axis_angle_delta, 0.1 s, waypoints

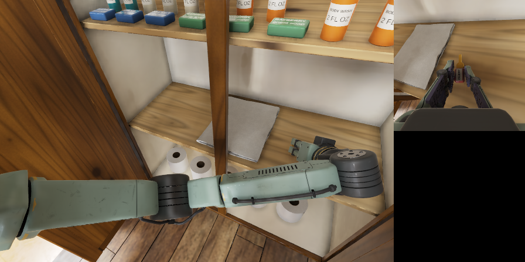R 349 -662 66, 72 -25 -64, -48 -85 -21, 23. Camera 49 -303 563, 69 -13 -71, -28 -95 -10

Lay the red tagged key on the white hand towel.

position: 6.6 3.3 0.3; rotation: 0.02 -0.04 1.00 10.3; gripper: 1.4
